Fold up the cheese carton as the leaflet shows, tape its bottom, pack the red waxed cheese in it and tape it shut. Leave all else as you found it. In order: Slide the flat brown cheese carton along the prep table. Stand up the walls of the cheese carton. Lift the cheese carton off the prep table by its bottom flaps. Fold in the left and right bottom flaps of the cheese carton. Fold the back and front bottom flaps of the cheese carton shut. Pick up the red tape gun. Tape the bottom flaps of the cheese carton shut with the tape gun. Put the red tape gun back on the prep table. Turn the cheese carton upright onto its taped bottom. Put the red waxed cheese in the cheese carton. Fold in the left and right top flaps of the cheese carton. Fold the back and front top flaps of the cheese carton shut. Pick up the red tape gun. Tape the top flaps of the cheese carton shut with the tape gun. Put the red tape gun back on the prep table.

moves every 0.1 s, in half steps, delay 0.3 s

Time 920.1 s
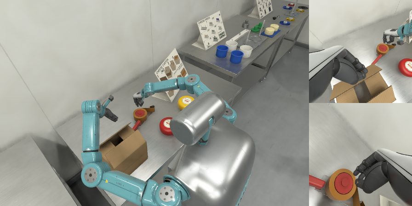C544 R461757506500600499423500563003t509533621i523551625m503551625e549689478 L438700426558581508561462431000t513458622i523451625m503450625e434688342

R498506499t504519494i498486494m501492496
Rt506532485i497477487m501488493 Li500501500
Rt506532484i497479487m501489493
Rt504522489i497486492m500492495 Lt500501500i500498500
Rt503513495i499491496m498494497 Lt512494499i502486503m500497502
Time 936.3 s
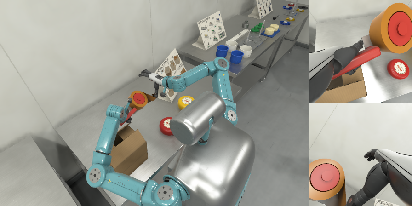C544 R484681471452583529443445561096t515469612i521624612m504625613e582660479 L463714430565574516568452445000t564404579i522456579m504455571e435699344

R484528446500494493500 L423466431508514533500
R470544408499492490500 L422466433508514533500
R470546404499492490500e433470498 L423466434508514533500
R471546407496492491500e426468494 L426468433508514533500
R471544407496492491500e416472491 L426468433508514533500
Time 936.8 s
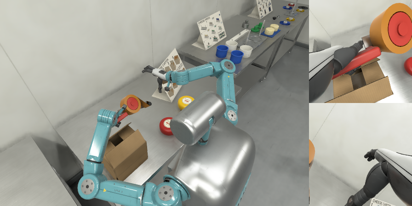C544 R487682475454584528439447559096t515469612i521624612m504625613e592665480 L446708415546588513572472436000t564404579i522456580m504455571e431695331

R469544406497492489500e411474487 L424468432508514533500
R469544406499490490500e405478479 L426470433506514532500
R471546407497490489500e404484473 L426470433506514532500
R471544407496492491500e401488467 L426468433508514533500
R471544407496492491500e400492457 L426470433509514531500
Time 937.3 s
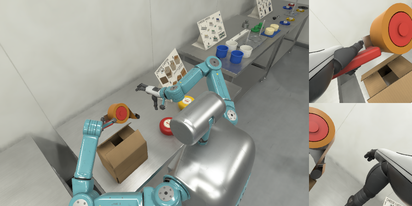C544 R479694450460589523431454556096t515469612i521624612m504625613e571658478 L425701398518597513568497426000t564404579i522456580m504456571e429691312

R469544406498492492500e402498453 L426472433509514531500
R471546407499490490500e405504448 L424472432507514530500
R471546407497490489500e412508445 L426470430506514532500
R471544407496492491500e416512438 L427470431508514533500
R471544407498492492500e419520433 L431474436507514530500
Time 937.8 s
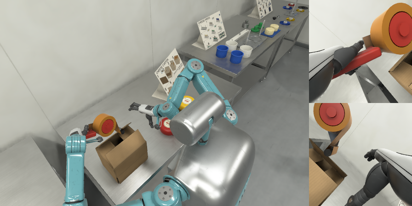C544 R472707426466592518423462551096t515469612i521624612m504625613e545655468 L404693380490598518555520419000t565404579i522457580m504456571e431690293

R471544407498492492500e426524433 L457484459506508518500
R472542412498492492500e437524435 L483492485
R484528446497494493500e464514459 L500496500i500502493
R495510481
hold
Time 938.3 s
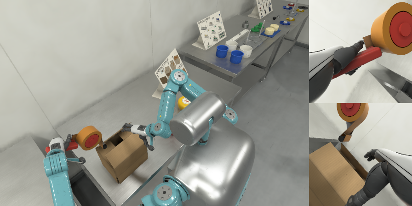C544 R464719401473595514416470546096t515469612i521624612m504625613e523659451 L388688366469592523539535415000t565404579i521457579m504456571e437690279

Li501501492
L502498501503500495500
hold
hold
hold
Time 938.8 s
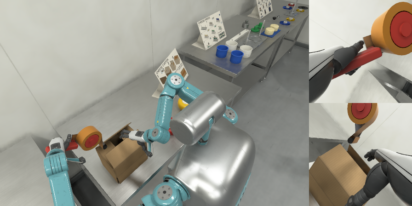C544 R463721396475596513415472544096t515469612i521624612m504625613e518661446 L388688366469592523539535415000t565404579i522457579m504456571e437690279

Ri500501499
Rt517509505i501504498m500502500
Rt548539506i502509494m500506500
Rt564571493i504511492m500519495
Rt549596471i504513490m500523491
Rt505597458i503511490m500520490
Rt475571466
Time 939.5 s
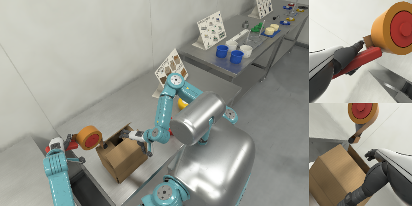C544 R463721396475596513415472544096t534479617i522628610m504628613e519661446 L388688366469592523539535415000t565404579i522457579m504456571e437690279

Rt471538482
Rt487513493
Rt493505498
Rt496502500e494532510
Re489568521
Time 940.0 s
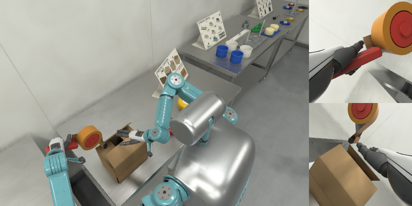C544 R463721396475596513415472544034t563599576i526643597m504653602e519661446 L388688366469592523539535415000t565404579i522457579m504456571e437690279

R500500500t498501500e487584520
Re489588514
Re490590505 L501496498
Rt501500500e493586500
Re496582495
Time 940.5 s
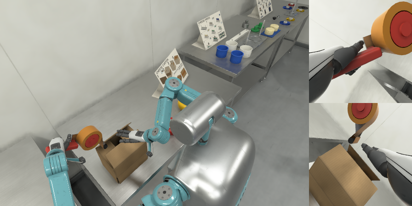C544 R463721396475596513415472544029t556604575i526643597m504653602e517672449 L388688366469592523539535415000t565404579i522458579m504456571e437690279

Rt499500500e497580489
Rt497501500e498572487
Rt496501500
Rt496501500
Rt501500500
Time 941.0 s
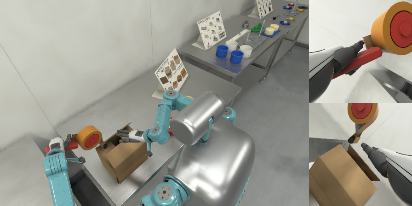C544 R463721396475596513415472544030t557603574i526643597m504653602e515694449 L388688366469592523539535415000t565404579i522458579m504456571e437690279

R500500500
hold
R496502502502500501500
R471520513504500505500e506488513
R440542529504500509500e512494519 L503494502501500498500
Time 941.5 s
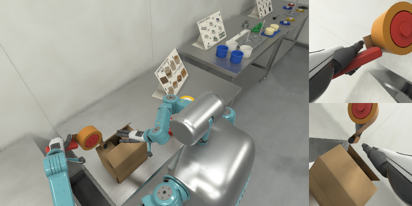C544 R463721396475596513415472544029t555604574i526643597m504653602e515699448 L388688366469592523539535415000t565404579i522458579m504456571e437690279

R423556537504500512500e512508515 L526476526495500504500
R421558536505498510500e509520508 L553452554486498510500
R444558526504498509500e506526501 L570438569483496513500i500501492
R472558515e508540498 L573436571482496514500
R490556505 L576442571480498513500m501500493
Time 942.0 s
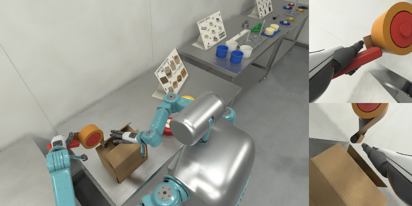C544 R450729402469594516417465543029t556604574i526643597m504653602e517698450 L391685369467592520538533414000t565404579i522458579m504456571e436689281

R496554500 L577450573482498514500
R499552497500500500500 L578464579482498514500
R502552497499500497500 L579476582484500514500e506448600
R505552496499500494500t501499501i501499501 L581484581484500514500
R506552494497498493500 L581488581486500515500e527442597
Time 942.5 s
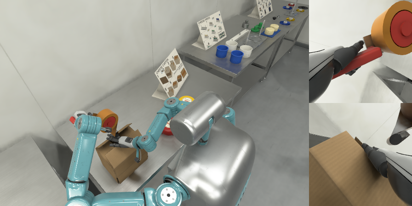C544 R444743405466592517418462542029t555605574i526644596m504653602e518707449 L410671388452588502537522410000t565404579i521458579m505456571e429678306

R505552496497498493500t502498501i501499502m500501499 L583488582486502515500e540428588
R507552497498500492500t502498502 L580488583486502515500i500501492e549424580
R504538498t502498502m501501498 L579490582485500512500e563422581
R503524499i500497504m501499500 L579494582485500512500e574428581
Rt502498502i500496505m501498502 L580506580484502514500e584436578
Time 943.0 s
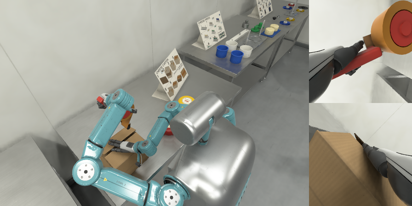C544 R445754404468593515417464543031t554605573i527646593m504655600e520713448 L431667409439579489534513407000t565404579i521458579m505456571e435663332

Ri500495506m501497504 L576524578483502516500e587454580
Rt502498502i500494508m500497504 L568544573485502517500e579484582
Ri500493508m500496505 L564562568485502517500
Ri500493509m500495506 L556576558484502514500
Ri499493509m500493509 L548580548485500512500
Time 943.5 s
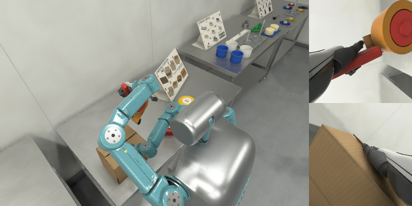C544 R445757404467593516417464543033t555604574i527648592m504658596e520715447 L451669430428565477533503406000t565404579i521458578m505456571e455646354

Ri499492509m500495506 L527582529492500509500i501501493
Rt501499502i499493507m500494507 L508582510497502505500
Ri499493507m500493508 L495582497e474558515
Rt501499502i499493507 L493578493e471562513
Ri499493507m501493508 L494550494499500497500
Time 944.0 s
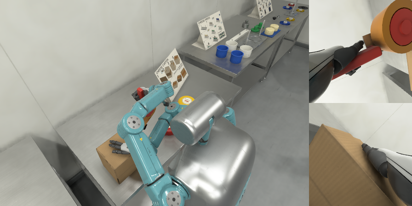C544 R445757404467593516417464543031t555604574i527644596m504655599e520715447 L462689441420552469533495406000t565404579i522458578m505456571e469653372

Rt503498501i499493507m501493508 L498518496
Rt503498501i499493507m501493508
Rt502499500
Ri499493507 L499498502
Rm500493507 L498498492499500502500
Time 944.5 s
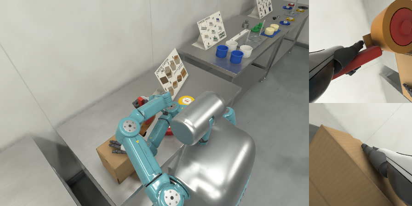C544 R445757404467593516417463543030t556603575i527643597m504654601e520714448 L461702440420551469533494406000t565404579i522458578m505456571e465664374

L497498467494502506500
L490498451490504508500
Rm500493507 L481498451489502510500
Rt501500500i498493507 L480498460490500508500i500501493
L485500474491498506500
L487494483491498506500i500501493e495502497
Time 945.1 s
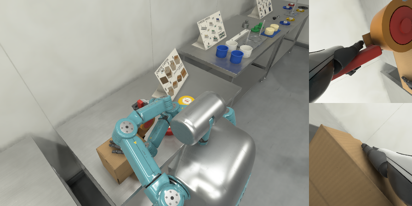C544 R445756404467593516417463543030t556603575i527643597m504654601e520714448 L460702433417545469531491405000t565404579i522458577m505456571e462662372

Rm500493508 L492482490
Rt501499501 L492468495i500501493
L490460494498500503500
Rt500499501 L484458488501500498500
L474458477508500491500i500501493e479472466
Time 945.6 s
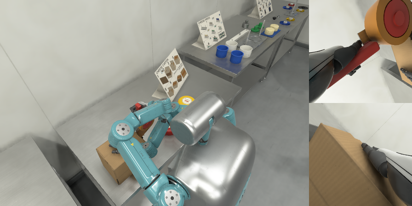C544 R445756403467593516417463542029t557604574i527643597m505654602e520714448 L458699428415542467532489406000t563401576i522459576m506457572e459662369

Rt499499502 L465460469516498486500e465466446
Ri497494507 L458464462520498479500e459466433
Rm500493507 L450482455522500476500i500501493e449480419
Rt499500502i497495506 L442510445523500474500m500499493e435508408
L433528437525500475500e428532396
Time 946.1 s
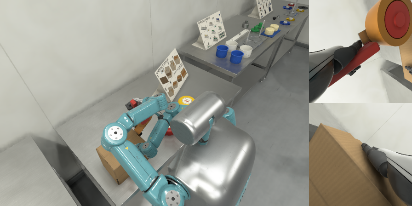C544 R445756403467593516417463542029t556604574i527642598m504653602e520714447 L453689424420553471531496405000t563402577i522459576m505457571e454656361

Ri498495505m500492507 L427534431525500475500e432542385
R506500499495500490500t501500499i498494507 L427534429521500478500i501501493m500499493
R515470491493500484500t500501499i498494506m501492508 L432532432516500482500
R534450476491500480500i498494506m501491509e487472502 L436528439509500489500
R557446453489500479500i500499501e484476492 L444522446507500493500i500501493
